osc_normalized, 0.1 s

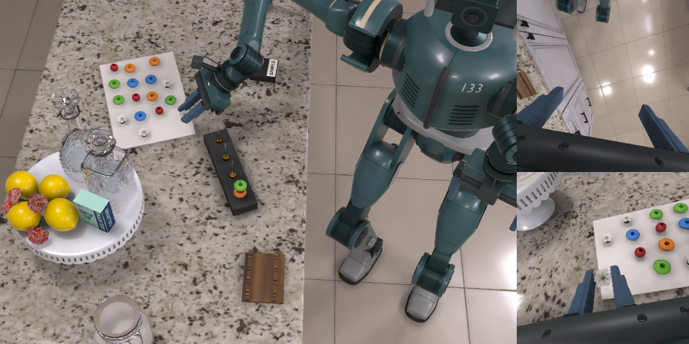R 382 -521 73, 56 -48 -67, -65 -76 0, 24. L 434 207 353, 0 0 -100, 0 100 0, 110. Base. Camera 1266 259 1526, -48 -31 -83, -55 84 0

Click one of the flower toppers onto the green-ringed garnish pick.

[0.050, 0.112, 0.078, -0.001, -0.001, 0.048, 0.76, 0.000, 0.000, 0.000, 0.000, 0.000, 0.000, -1.00, 0.000, 0.000, 0.000]
